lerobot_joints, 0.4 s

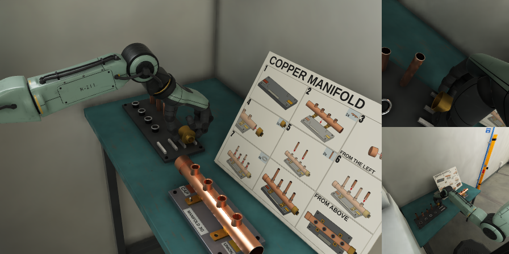R joints 30 2 97 2 -62 -4, 540 -236 41, 0 0 -100, 89 -45 0, 38, tips 20 26 149, 31 83 150, 8 83 150, -13 48 80. Torso joints 763. Base. Camera -189 -780 641, 68 49 -54, 59 -81 0
{"j1.pos": 30.1, "j2.pos": 2.1, "j3.pos": 97.3, "j4.pos": 2.3, "j5.pos": -62.4, "j6.pos": -3.8, "grip.pos": 33, "thumb_x.pos": 19.8, "thumb_y.pos": 26.5, "thumb_z.pos": 149.1, "index_x.pos": 31.3, "index_y.pos": 83.2, "index_z.pos": 150.3, "middle_x.pos": 7.9, "middle_y.pos": 83.4, "middle_z.pos": 150.2, "ring_x.pos": -13.5, "ring_y.pos": 48.4, "ring_z.pos": 79.7, "t1.pos": 762.8, "forward.pos": 0.0, "left.pos": 0.0, "turn_left.pos": 0.0}

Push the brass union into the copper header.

{"j1.pos": 30.1, "j2.pos": 2.0, "j3.pos": 97.3, "j4.pos": 2.3, "j5.pos": -62.4, "j6.pos": -3.8, "grip.pos": 18, "thumb_x.pos": 21.7, "thumb_y.pos": 55.6, "thumb_z.pos": 140.7, "index_x.pos": 28.8, "index_y.pos": 70.1, "index_z.pos": 146.7, "middle_x.pos": 7.9, "middle_y.pos": 71.3, "middle_z.pos": 145.5, "ring_x.pos": -13.5, "ring_y.pos": 48.4, "ring_z.pos": 75.7, "t1.pos": 762.8, "forward.pos": -0.3, "left.pos": 0.0, "turn_left.pos": 0.0}
